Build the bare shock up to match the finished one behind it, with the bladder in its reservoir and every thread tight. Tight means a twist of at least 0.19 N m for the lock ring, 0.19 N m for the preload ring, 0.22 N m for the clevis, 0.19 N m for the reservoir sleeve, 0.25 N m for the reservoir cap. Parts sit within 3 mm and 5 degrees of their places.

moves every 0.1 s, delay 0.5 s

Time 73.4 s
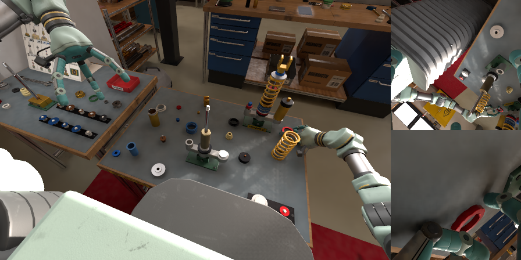C551 R616660368477573564475432569062t500528602i538522647m462522647e610604263 L436566335541574446456568559142t500582647i571459647m429459647e378543308 E519551

R501503498i487492497m513492497
Rm514494497
Ri486494497m514496497
Ri486496497m514497497
Ri485497497m515498497
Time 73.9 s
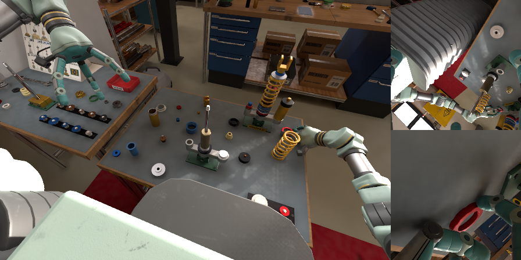C551 R616659368477573565475431568056t500529603i535519647m466518647e611604263 L436566335541574446456568559142t500582647i571459647m429459647e378543308 E519551

Ri484498497m515499497
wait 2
Ri499500499m499501499
Rm498501499
Rm498501498
Rm500500498
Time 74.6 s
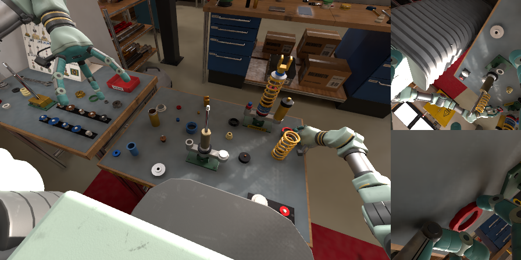C551 R616659368477573564475432569056t500528603i535520648m467519647e611604263 L436566335541574446456568559142t500582647i571459647m429459647e378543308 E519551

Ri499499500m503499499
Ri499499499m505498500
Rm507498502
Ri499500499
Rm506498502
Ri499500499m506496501
